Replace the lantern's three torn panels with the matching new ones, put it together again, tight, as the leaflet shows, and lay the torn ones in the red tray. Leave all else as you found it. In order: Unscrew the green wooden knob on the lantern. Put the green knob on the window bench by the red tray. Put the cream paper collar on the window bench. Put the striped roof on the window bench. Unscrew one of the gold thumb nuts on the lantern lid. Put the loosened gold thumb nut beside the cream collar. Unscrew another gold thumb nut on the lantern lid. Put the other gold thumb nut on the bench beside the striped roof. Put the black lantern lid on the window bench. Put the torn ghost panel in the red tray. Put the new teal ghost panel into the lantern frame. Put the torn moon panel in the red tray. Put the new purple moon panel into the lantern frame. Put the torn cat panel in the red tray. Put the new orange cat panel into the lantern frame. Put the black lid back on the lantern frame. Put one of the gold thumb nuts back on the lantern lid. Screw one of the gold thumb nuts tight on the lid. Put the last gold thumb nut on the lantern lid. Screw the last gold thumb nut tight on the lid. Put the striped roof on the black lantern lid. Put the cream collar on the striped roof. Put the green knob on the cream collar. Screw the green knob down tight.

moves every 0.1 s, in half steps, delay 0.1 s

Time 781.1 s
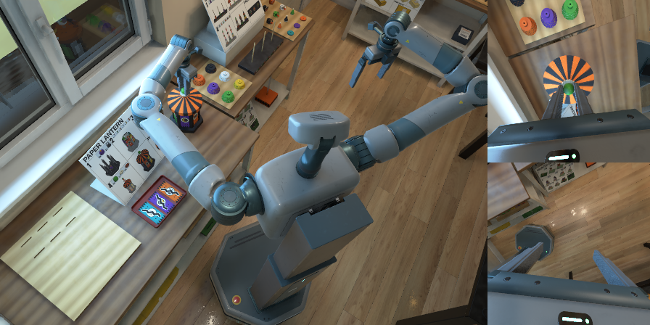C560 R646754497500600500591500542128e711705446 L462813520499600500567500425027e441746438

L500500497498640499500
L500500497498642499500
L498502496500642500500
L500502497500642500500
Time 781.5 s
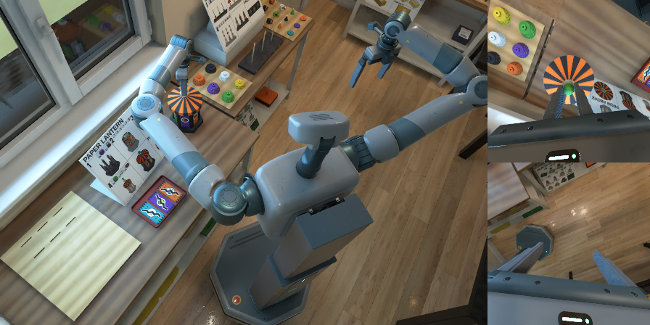C560 R646754497500600500591500542128e711705446 L462813520499600500494500400027e441746437

L500502497500642500500
L500502497500642500500
L500502497500642500500
L500502497500642500500
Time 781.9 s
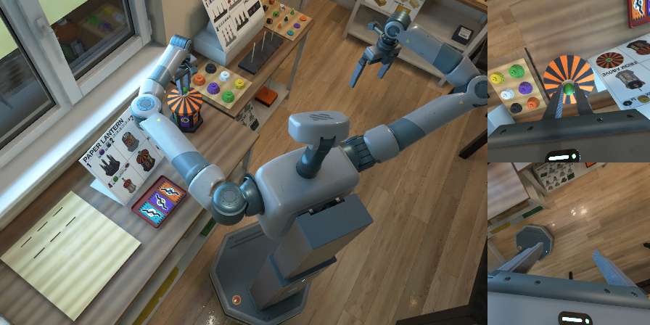C560 R646754497500600500591500542128e711705446 L462813521500600501425500433027e441746437

L500504497499642502500
L498502499500620500500
L498502499500578500500
L500502497500540500500
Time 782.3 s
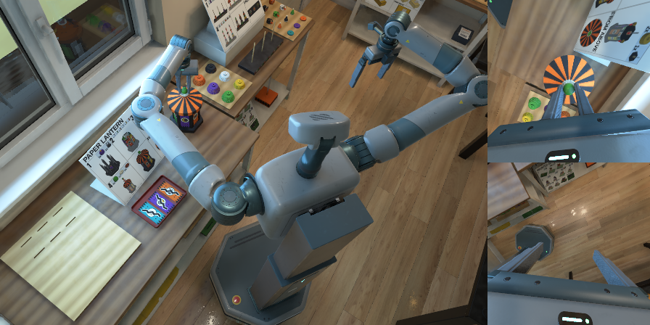C560 R646754497500600500591500542128e711705446 L462813521500600500400500499028e441746438

hold
hold
hold
L500502497500500500515
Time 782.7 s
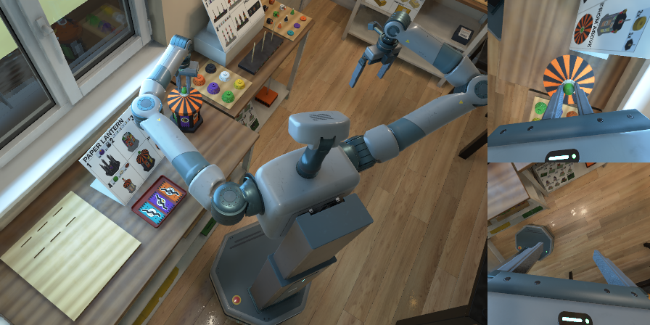C560 R646754497500600500591500542128e711705446 L462813521500600500401500510027e441746438

L500502497500500500513
hold
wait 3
L498494496
L498492496500494500500
